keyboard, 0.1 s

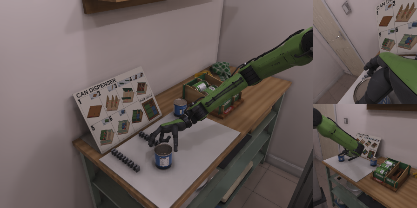R 13 636 719, -30 47 -83, -94 0 33, 92, tips 15 -7 125, 24 101 125, 6 100 125, -10 40 66. Base. Camera 1541, -1 52 86, 100 2 0

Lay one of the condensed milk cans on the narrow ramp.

> f11
